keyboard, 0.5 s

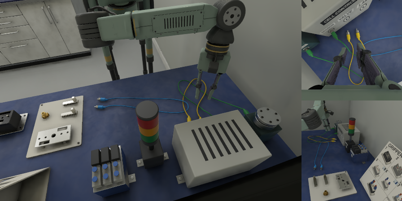R 170 416 368, -8 96 -25, -94 1 33, 27. Base. Camera 1394, -3 77 63, 100 4 0

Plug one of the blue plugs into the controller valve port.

> a121 f3 w11 e23
